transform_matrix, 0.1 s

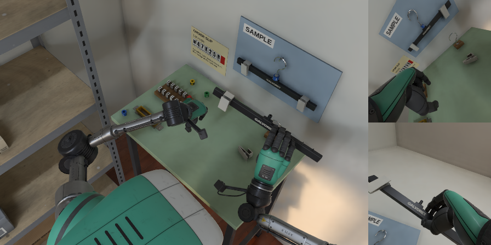R 508 -115 357, 100 9 3, -3 -6 100, 18, tips 18 25 125, 20 59 126, 3 57 125, -12 56 121, -27 54 109. L 572 156 153, 14 13 -98, -97 22 -11, 29, tips 15 -16 124, 15 -77 126, 6 -43 74, -10 -40 66, -21 -40 59. Base. Camera -115 -176 1144, 54 29 -79, 48 -88 0
right matrix: -0.090 -0.030 0.995 0.508 0.995 -0.055 0.088 -0.115 0.053 0.998 0.035 0.357; gripper: 0.018; thumb: 0.018 0.025 0.125; index: 0.020 0.059 0.126; middle: 0.003 0.057 0.125; ring: -0.012 0.056 0.121; little: -0.027 0.054 0.109
left matrix: -0.200 -0.970 0.137 0.572 -0.968 0.217 0.128 0.156 -0.154 -0.107 -0.982 0.153; gripper: 0.029; thumb: 0.015 -0.016 0.124; index: 0.015 -0.077 0.126; middle: 0.006 -0.043 0.074; ring: -0.010 -0.040 0.066; little: -0.021 -0.040 0.059
base: 0.000 0.000 0.000

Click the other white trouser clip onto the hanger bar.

right matrix: -0.090 -0.030 0.995 0.508 0.994 -0.057 0.089 -0.115 0.054 0.998 0.035 0.357; gripper: 0.003; thumb: 0.016 0.051 0.116; index: 0.020 0.043 0.119; middle: 0.004 0.049 0.121; ring: -0.012 0.055 0.120
left matrix: -0.213 -0.959 0.185 0.587 -0.905 0.265 0.333 0.139 -0.368 -0.097 -0.925 0.106; ring: -0.010 -0.040 0.067
